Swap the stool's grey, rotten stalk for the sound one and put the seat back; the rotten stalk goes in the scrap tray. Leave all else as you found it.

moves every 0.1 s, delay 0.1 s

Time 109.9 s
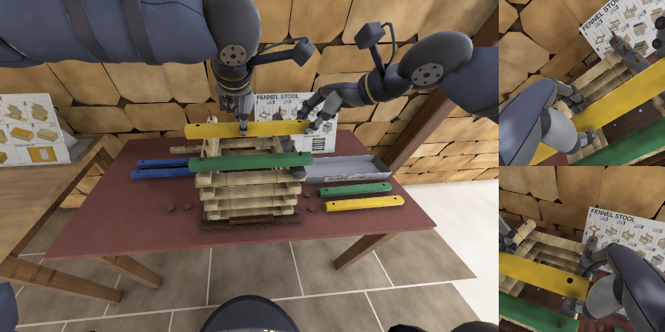C545 R536554344448585496491500600034t516522624i524571626m507571626r490543556l478541551e627534275 L494554341500600500509500400028t515475624i523432625m506431625r490457556l478458551e418504295 E499545

R519501496t500489500i500511500m500511500r500498503l500500503 L470500507
R521501491t499497500i500503500m500503500r500497504l500499503 L458500510
R515502484t499497500i500502500m500503499r500499506l501497504 L450500512e460512484
R506503479500500500500t499503500m499498499r500500507l501498506 L447500513e460513481
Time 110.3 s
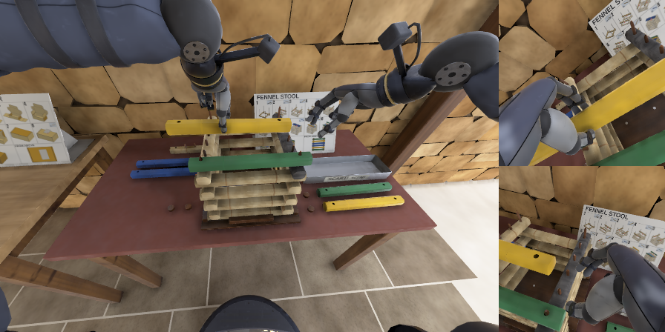C545 R544554340447585496491500600046t515516625i524577626m507577626r490540560l478540554e631537268 L478553345500600500509500400028t515475624i523432625m506432625r490457556l478458551e404508291 E499545

R499505477i499498500m499498500 L445500514e462515481
R494506479r500500502 L445501514e464517481
R487508486m500498500r500500501 L445501514e468517480
R482508494 L446501514e471517480
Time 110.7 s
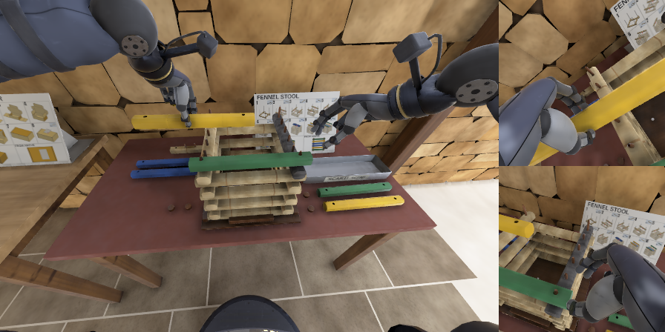C545 R542556332447585496492500600043t515518625i523576626m506576626r490541565l479539559e633539264 L454553351500600500509500400028t515475624i523432625m506432625r490457556l478458551e388515282 E499545

R481508498 L446500514e475517481
R484507499 L446500514e478516482
R492505499 L446501514e481516483
R498502499 L447503513e484515485
